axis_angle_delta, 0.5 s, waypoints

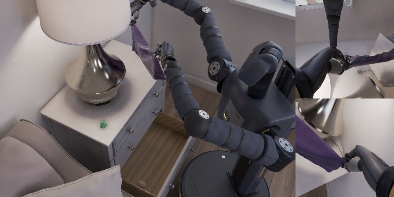R 358 -747 987, 0 -6 -100, 100 7 -1, 0, tips 14 40 125, 26 49 125, 6 51 126, -10 43 56, -22 42 51. L 327 -405 1047, 44 -74 -50, 73 62 -27, 0, tips 14 -39 125, 24 -48 125, 7 -49 126, -10 -43 56, -22 -42 51. Camera 692 661 2007, -19 -63 -75, -96 28 1

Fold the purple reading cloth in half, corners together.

right position: 0.2 -0.7 0.9; rotation: -0.98 -0.09 -0.17 7.6; thumb: 0.5 3.7 -2.0; index: -0.8 -1.7 -0.9; middle: -0.2 -1.9 -1.2; ring: 0.0 0.0 0.0; little: 0.1 -0.1 0.1
left position: 0.9 -0.1 -5.2; rotation: 0.04 -0.97 -0.25 13.5; thumb: 0.6 -3.5 -1.8; index: -0.6 1.7 -0.8; middle: -0.3 1.9 -1.1; ring: 0.0 0.0 0.0; little: 0.0 0.0 0.0
